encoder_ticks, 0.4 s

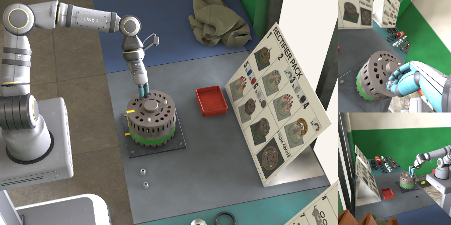R joints 97 -44 98 103 8 73 92, 432 48 135, 0 0 -100, -2 -100 0, 5, tips 14 31 104, 20 49 104, 4 48 104. Torso joints 496. Base. Camera 315 -1001 1279, 12 64 -76, 98 -21 -2
3150,1542,3168,3217,2133,2876,3096,5,14,31,104,20,49,104,4,48,104,496,0,0,2048

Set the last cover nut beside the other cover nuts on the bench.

2969,1671,3070,3382,2020,2626,2895,0,14,48,97,19,42,101,5,43,101,496,0,0,2048
